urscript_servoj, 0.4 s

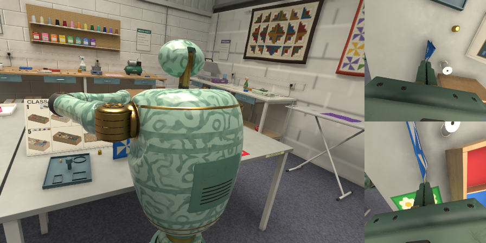R joints 102 24 -97 101 122 -100 24, 467 -67 927, -1 0 -100, 100 -9 -1, 2. L joints 97 27 -91 100 122 -107 12, 482 91 926, -1 0 -100, 100 -9 -1, 2. Torso joints 281. Base. Camera -493 395 1368, 78 -54 -31, -54 -84 10
servoj([1.7825, 0.4139, -1.7002, 1.7700, 2.1349, -1.7479, 0.4142]) # right
rq_move(251) # right
servoj([1.6969, 0.4727, -1.5966, 1.7497, 2.1230, -1.8636, 0.2095]) # left
rq_move(251) # left
set_torso([0.281])
set_base([0.000, 0.000, 0.0000])

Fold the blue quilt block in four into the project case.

servoj([1.7840, 0.4116, -1.6979, 1.7557, 2.1374, -1.7517, 0.4035]) # right
rq_move(254) # right
servoj([1.6988, 0.4658, -1.5934, 1.7303, 2.1231, -1.8662, 0.1987]) # left
rq_move(255) # left
set_base([0.000, 0.000, -0.0001])
